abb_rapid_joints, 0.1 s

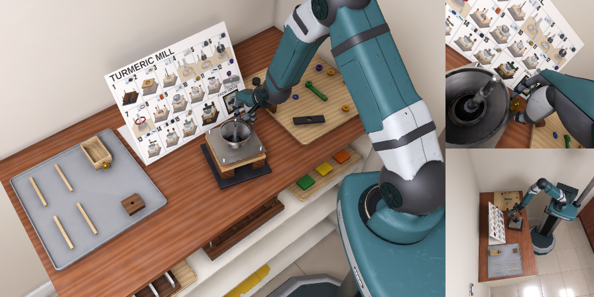R joints 67 45 117 -19 0, 280 -476 102, 0 0 -100, 40 -92 0, 10, tips 2 28 124, 29 63 126, 7 44 71. Torso joints 861. Base. Camera 430 361 1029, -6 -62 -78, -99 11 -1
MoveAbsJ [66.8,45.3,117.0,-19.3,-0.1], vmax, fine, tool0;
g_MoveTo 10.2;
Set_thumb [1.5,28.4,124.1];
Set_index [29.4,63.0,125.8];
Set_middle [6.7,44.2,70.6];
Set_torso [861.2];
Set_base [0.0,0.0,0.0];

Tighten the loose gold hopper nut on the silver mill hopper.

g_MoveTo 0.0;
Set_thumb [3.9,38.9,123.6];
Set_index [27.0,53.1,123.8];
Set_middle [6.7,44.1,70.2];
